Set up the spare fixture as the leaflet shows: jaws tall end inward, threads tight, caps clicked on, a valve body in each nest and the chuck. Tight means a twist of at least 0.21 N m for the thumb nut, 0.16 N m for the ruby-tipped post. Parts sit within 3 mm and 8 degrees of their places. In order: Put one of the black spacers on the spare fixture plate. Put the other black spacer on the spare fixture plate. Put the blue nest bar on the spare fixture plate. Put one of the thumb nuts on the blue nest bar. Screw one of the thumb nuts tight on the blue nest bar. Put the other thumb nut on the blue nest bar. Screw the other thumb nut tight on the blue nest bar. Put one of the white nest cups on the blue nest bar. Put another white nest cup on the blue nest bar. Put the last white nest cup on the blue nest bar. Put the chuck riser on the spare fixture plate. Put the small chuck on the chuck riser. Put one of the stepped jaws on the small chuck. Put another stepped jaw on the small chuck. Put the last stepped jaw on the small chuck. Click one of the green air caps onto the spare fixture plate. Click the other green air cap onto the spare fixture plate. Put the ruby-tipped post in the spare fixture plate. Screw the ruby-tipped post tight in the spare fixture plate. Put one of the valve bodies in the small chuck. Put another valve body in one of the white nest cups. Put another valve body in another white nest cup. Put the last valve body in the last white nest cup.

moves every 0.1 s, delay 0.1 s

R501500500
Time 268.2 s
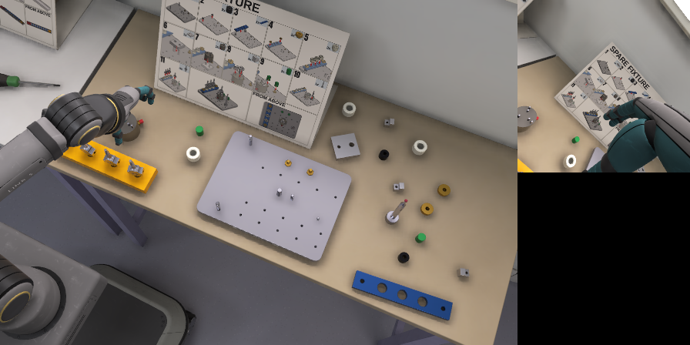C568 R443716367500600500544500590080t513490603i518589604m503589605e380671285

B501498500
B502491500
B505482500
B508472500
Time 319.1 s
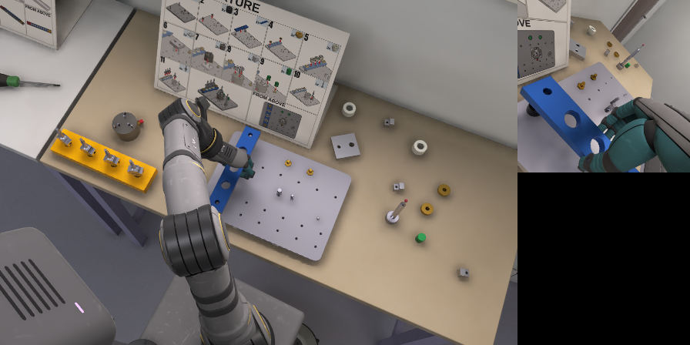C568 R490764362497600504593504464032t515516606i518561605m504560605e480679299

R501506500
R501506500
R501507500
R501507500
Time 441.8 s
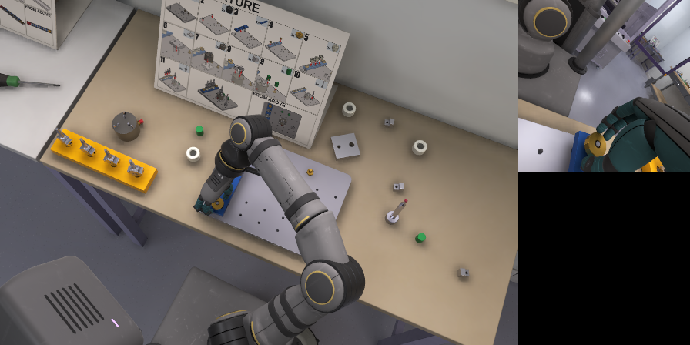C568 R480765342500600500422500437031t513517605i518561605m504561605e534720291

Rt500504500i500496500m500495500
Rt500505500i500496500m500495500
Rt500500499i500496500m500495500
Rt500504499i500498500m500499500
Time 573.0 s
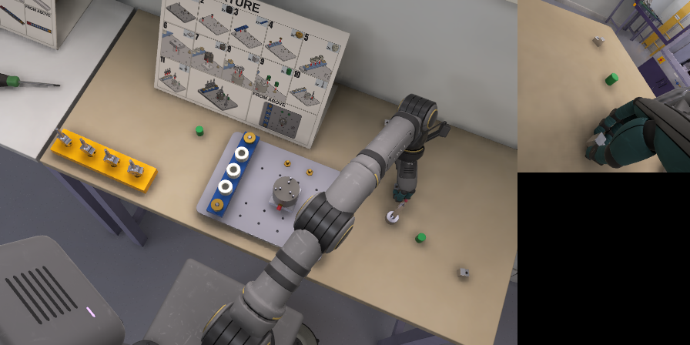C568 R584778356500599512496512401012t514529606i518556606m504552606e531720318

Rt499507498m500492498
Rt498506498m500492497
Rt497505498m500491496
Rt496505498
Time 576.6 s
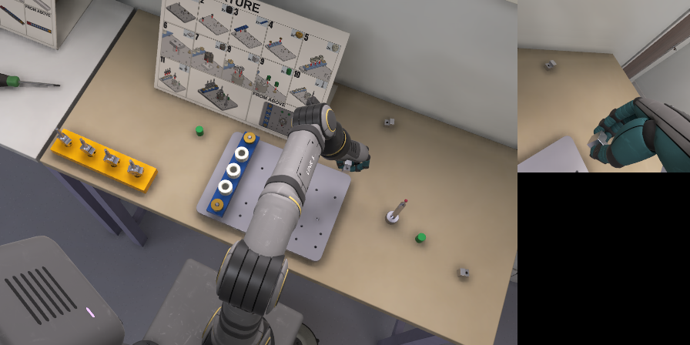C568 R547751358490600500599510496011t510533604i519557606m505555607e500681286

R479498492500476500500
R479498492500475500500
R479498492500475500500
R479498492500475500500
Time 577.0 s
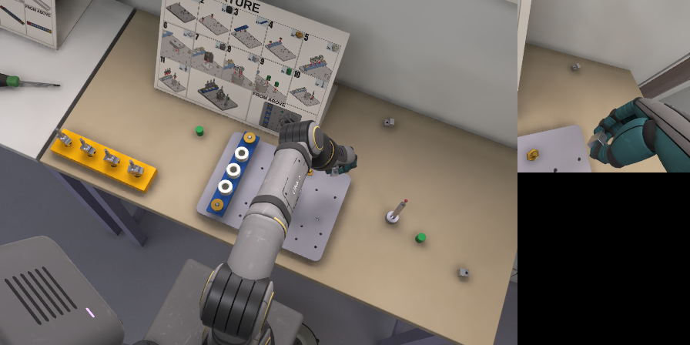C568 R539750355491600497596509526011t510533604i519557606m505555607e494679276

R479498491501475500500
R479499491501475500500
R478500490501475500500
R477501490500476500500
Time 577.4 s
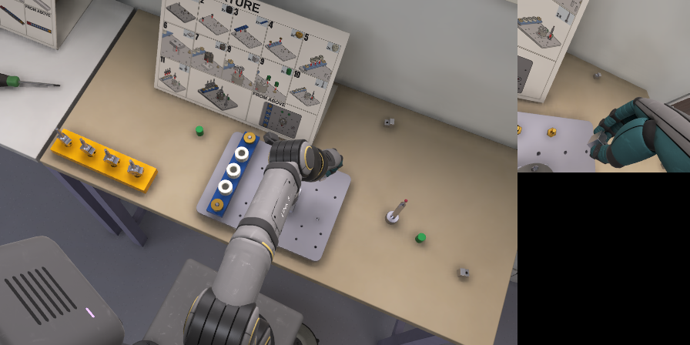C568 R533750352492600496587509549011t510533604i519557606m505555607e490679269

R476501489500477500500
R477502488501478501500
R479502489501480501500
R481504490501482501500
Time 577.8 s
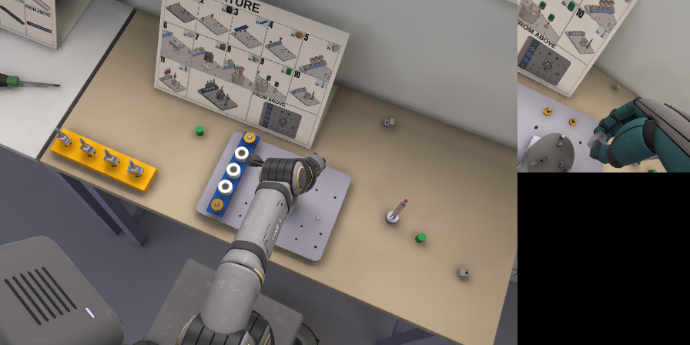C568 R525750349494600495571508570011t510533604i519557606m505555607e487680261

R485508492500486501500
R489512494500489501500
R495514496
R498513499
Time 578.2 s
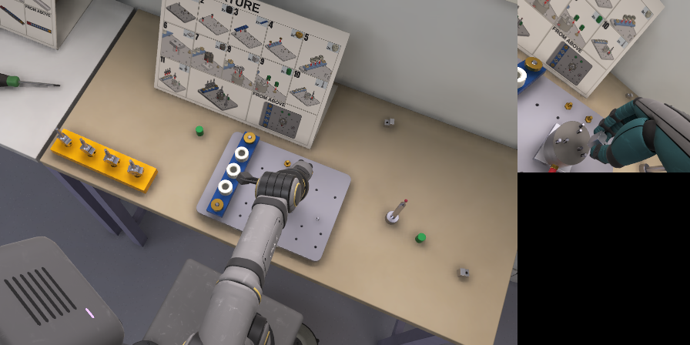C568 R520753346494600495558508581011t510533604i519557606m505555607e486681255

R500509500
R501505500
hold
hold
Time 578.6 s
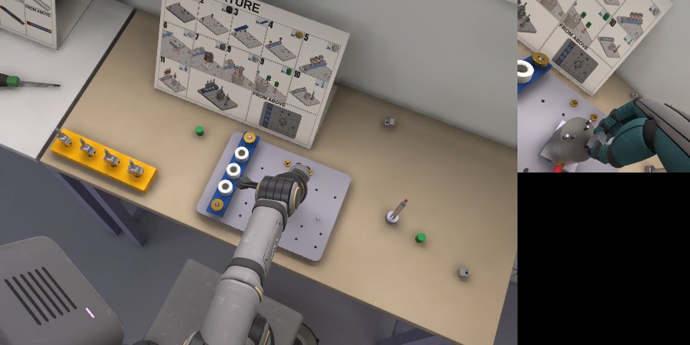C568 R520756346494600494558508581011t510533604i519557606m505555607e487681255

hold
R500500500501505497500
R499500500503510494500
R498500500505515492500
R497500499506518491500
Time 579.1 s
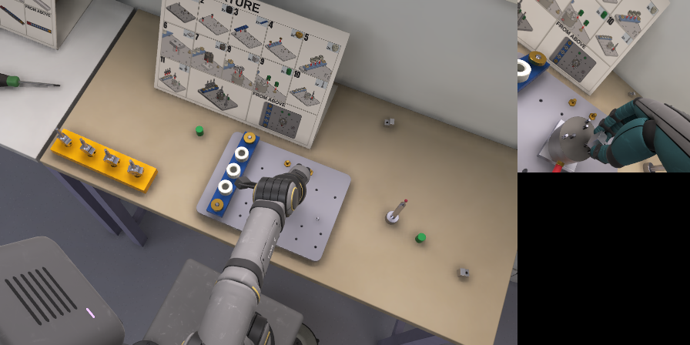C568 R520756346496600496561506579011t510533604i519557606m505555607e485681255

R497501499506518491500
R498501499505515492500
R499502500503511494500
R500502500502507496500
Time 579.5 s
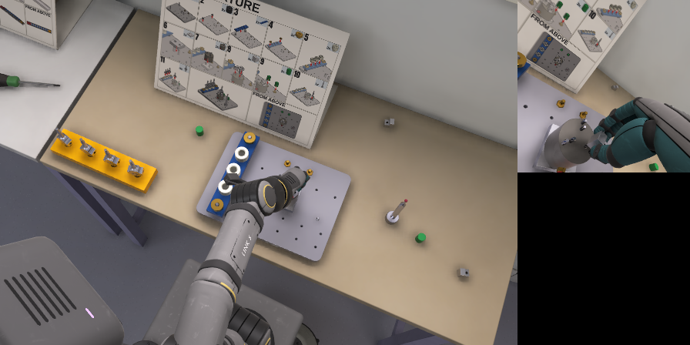C568 R519756345506600502575495566011t510533604i519557606m505555607e478682255

hold
hold
hold
hold
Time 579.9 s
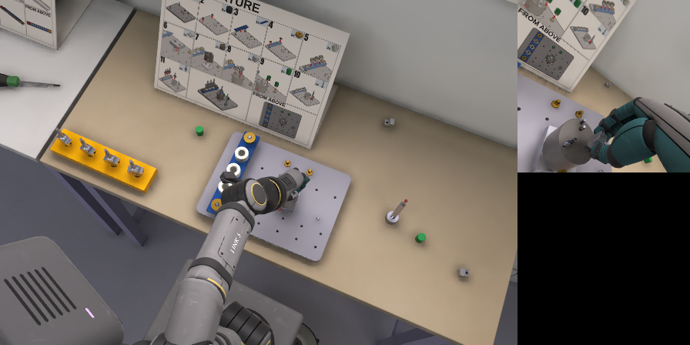C568 R519757345509600503579491561011t510533604i519557606m505555607e476682256

R501500501500499501500
R501501501500498502500
hold
R501502500
R501502500
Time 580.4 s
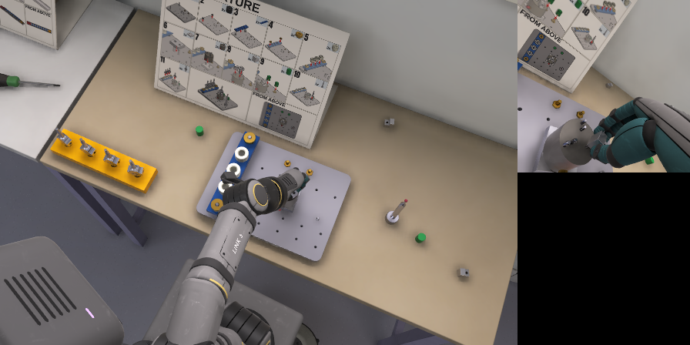C568 R519757346508600503578492562011t510533604i519557606m505555607e477682255

R501503500
R501503501
R501503501
hold
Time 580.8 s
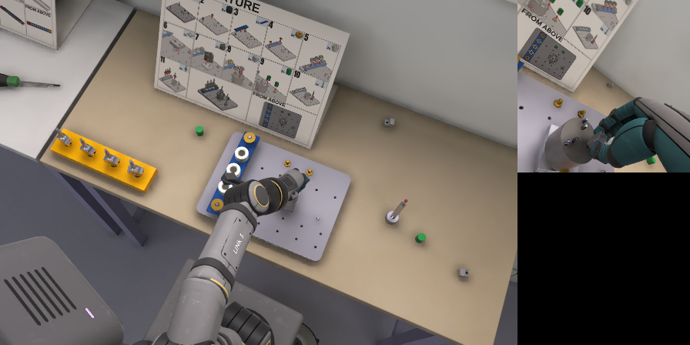C568 R519758345508600503578492562011t510533604i519557606m505555607e477682256

R501501500
hold
hold
hold
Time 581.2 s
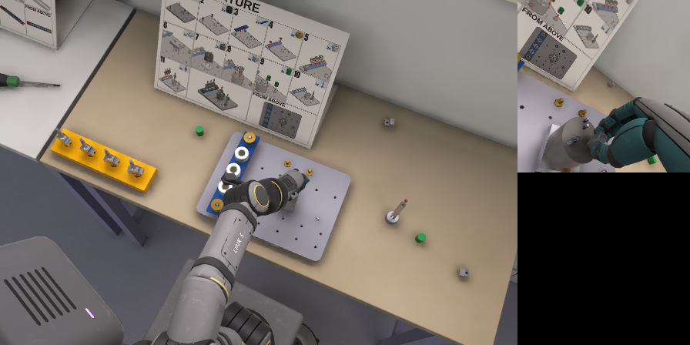C568 R519758346508600503578492562011t510533604i519557606m505555607e477682256

R501501500
R501502500500500499500
R501503500
R501503500
hold
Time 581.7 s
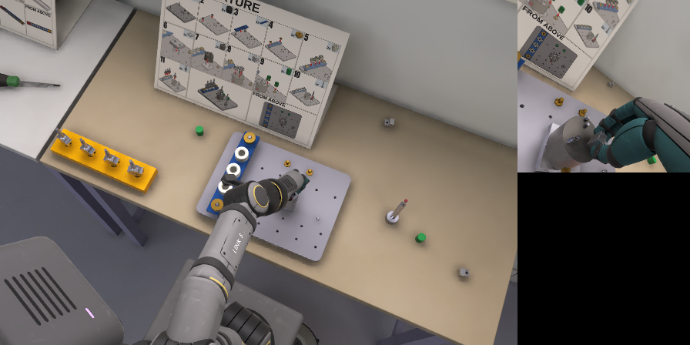C568 R519759345508600503578491562011t510533604i519557606m505555607e477682256

R501502501
R500502501
hold
hold
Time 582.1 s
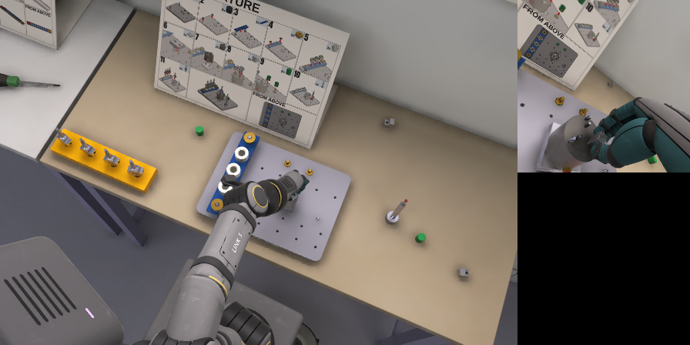C568 R519759345509600503578491562011t510533604i519557606m505555607e477682257

R501501500
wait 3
Rt499500500i500499500m500496499
Rt500499500i500499500m500499500
Ri500501500m500501500
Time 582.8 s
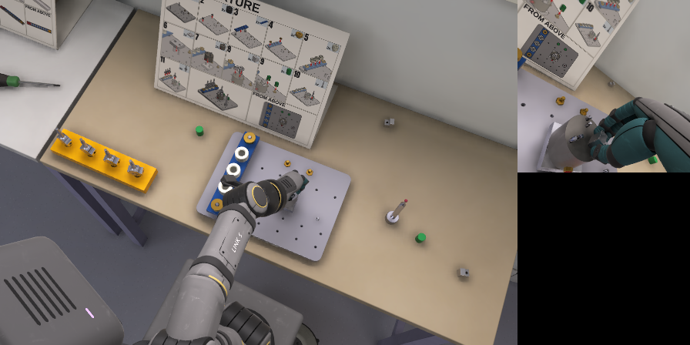C568 R519760345509600504578491562012t510531605i519557606m505555607e477682257

Rt500499500i500502500m500502500
Rt500498500i500503500m500502500
Rt500497500i500504500m500503500
Rt501486500i500507499m500507499
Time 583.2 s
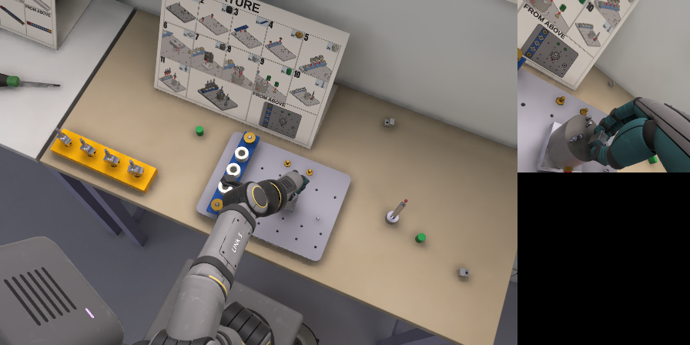C568 R519760345509600503578491562015t510531604i519560606m506558607e477682257

Rt503482500i499506499m499507499
Rt504481499i499502499m498503499
Rt504485499i499498500m498499499
Rt501496500
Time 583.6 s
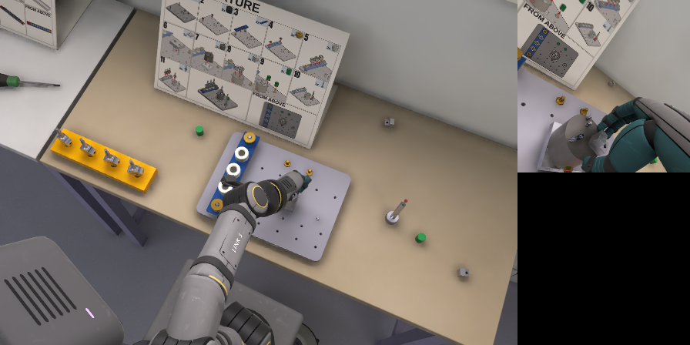C568 R519760345509600503578491562037t513514604i518564605m504564606e477682257

Rt499503501i500498500
Rt499506501
hold
hold
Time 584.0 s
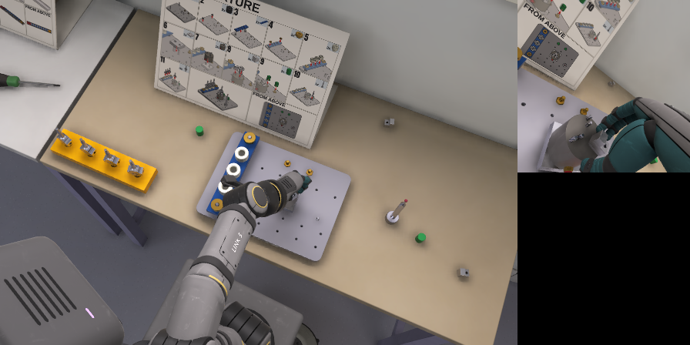C568 R519760345509600503578491562033t513516604i518562605m503562605e477682257

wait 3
R501496501
R500491501
R501483500
R502478499
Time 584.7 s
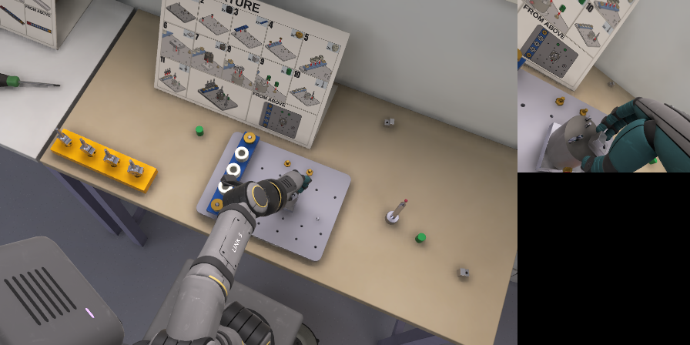C568 R519759346509600504578491562032t513517604i518562605m503562605e477682256

R508474496500497500500
R515474492499495501500
R527479484499491502500
R538487477498488503500
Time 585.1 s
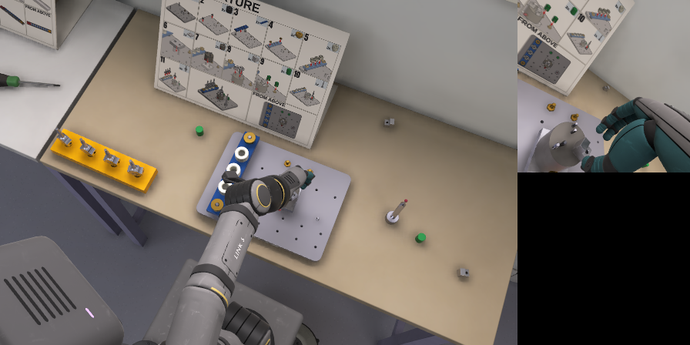C568 R521751344508600504576491564032t513517604i518562605m503562605e477683252

R546493472499485503500
R550497469498483503500
R552498468498482503500
R553498468498482502500
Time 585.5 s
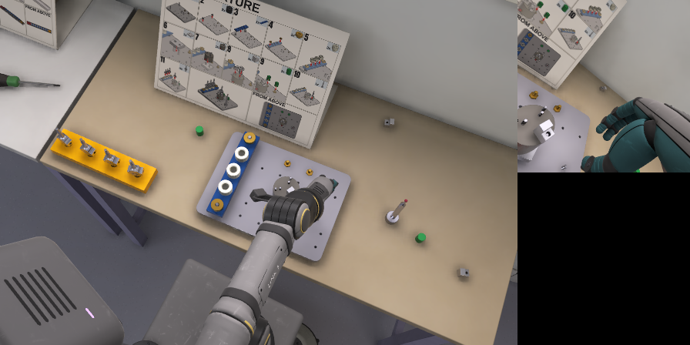C568 R533748336504600503566495575032t513517604i518562605m503562605e482685245

R554499468498483502500
R554501469498483502500
R555504471498484501500
R555507474498484501500
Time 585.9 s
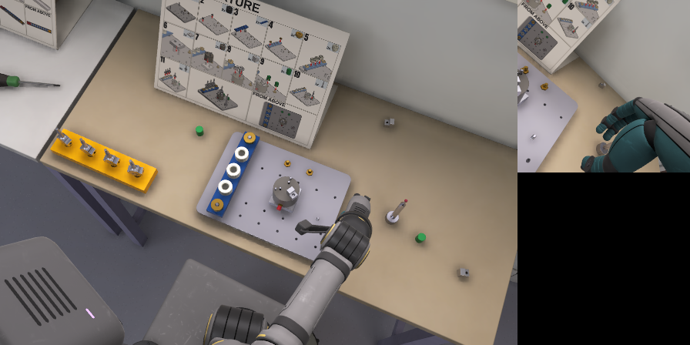C568 R550747326501600502550498587032t513517604i518562605m503562605e492686240

R556510476498486500500e542505501
R557512478499486499500
R558513480499487499500
R558514481500487499500
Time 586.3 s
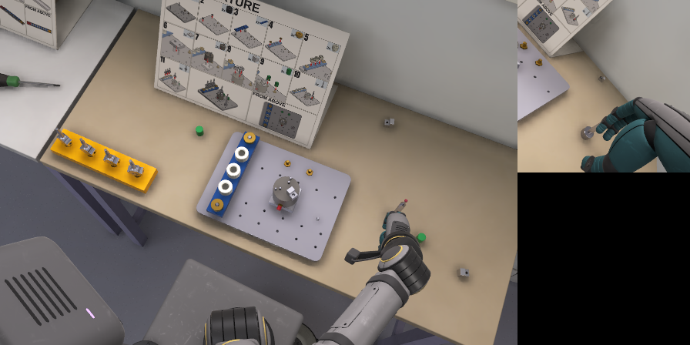C568 R568749318499600501534500594032t513517604i518562605m503562605e506687240

R557514482499488499500
R557514482500488500500
R557515483499488500500
R556517485500489500500
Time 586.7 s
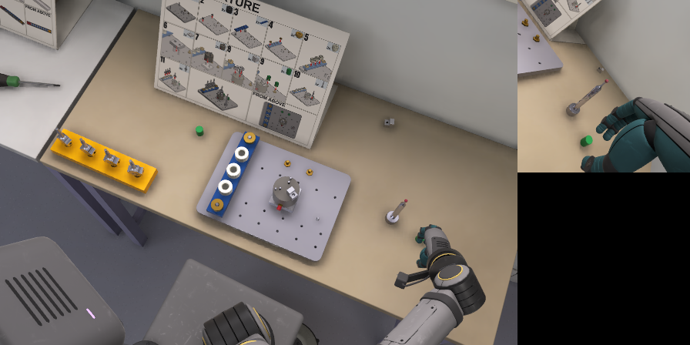C568 R586754312500600501520500598032t513517604i518562605m503562605e522694240

R554520489499490499500
R551523492500491499500
R545524496499493499500
R537525498500495499500
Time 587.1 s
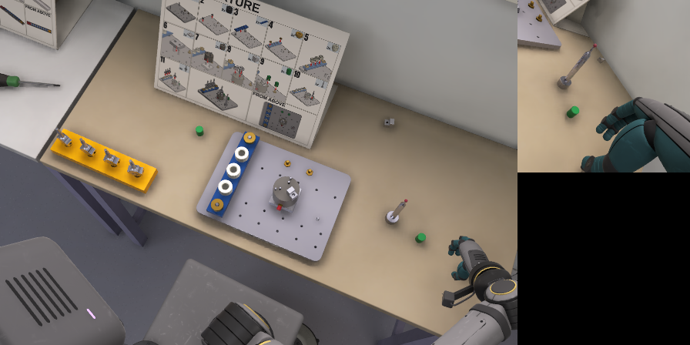C568 R604760308499600500508500600032t513517604i518562605m503562605e538706242

R525525499
R514525500500499499500
R506522500
R502517501
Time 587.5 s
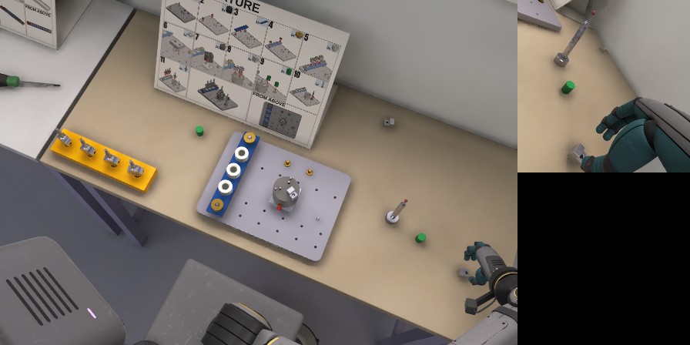C568 R614768307500600500503500600032t513517604i518562605m503562605e546715246

R500510501
R500505501500500500500
hold
hold
